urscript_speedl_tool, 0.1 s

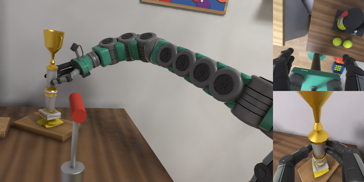R -260 239 851, -74 44 -51, -57 0 82, 30, tips 0 -23 144, 12 24 146, -12 25 146. L 174 137 147, 0 100 0, -44 0 90, 126, tips 0 75 145, 12 -74 147, -12 -74 147. Camera 426, 4 27 96, 99 -13 0

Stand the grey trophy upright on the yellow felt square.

speedl(in_tool([-0.017, 0.003, 0.002, 0.00, 0.00, 0.00]), a=5) # right
rq_move(223) # right
set_thumb([0.000, 0.000, 0.000]) # right
set_index([0.000, 0.000, 0.000]) # right
set_middle([0.000, 0.000, 0.000]) # right
speedl(in_tool([0.000, 0.000, 0.000, 0.00, 0.00, 0.00]), a=5) # left
rq_move(0) # left
set_thumb([0.000, 0.000, 0.000]) # left
set_index([0.000, 0.000, 0.000]) # left
set_middle([0.000, 0.000, 0.000]) # left
